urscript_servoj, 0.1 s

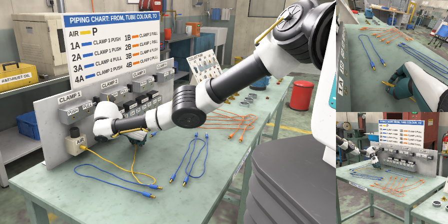R joints 32 36 33 -4 -99 165, 286 -672 15, -3 -42 -91, -100 8 0, 0, tips 17 35 125, 17 56 126, 7 44 71, -10 41 63, -21 39 57. Torso joints 389. Base. Camera 430 251 528, -27 -88 -38, -96 29 1
servoj([0.5607, 0.6258, 0.5827, -0.0625, -1.7301, 2.8853])
rq_move(255)
set_thumb([0.017, 0.035, 0.125])
set_index([0.017, 0.056, 0.126])
set_middle([0.007, 0.044, 0.071])
set_ring([-0.010, 0.041, 0.063])
set_little([-0.021, 0.039, 0.057])
set_torso([0.389])
set_base([0.000, 0.000, 0.0000])

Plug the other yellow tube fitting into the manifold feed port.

servoj([0.5638, 0.6229, 0.5685, -0.0643, -1.7236, 2.8838])
set_thumb([0.017, 0.051, 0.119])
set_index([0.019, 0.041, 0.120])
set_middle([0.007, 0.044, 0.069])
set_ring([-0.010, 0.041, 0.060])
set_little([-0.020, 0.040, 0.055])
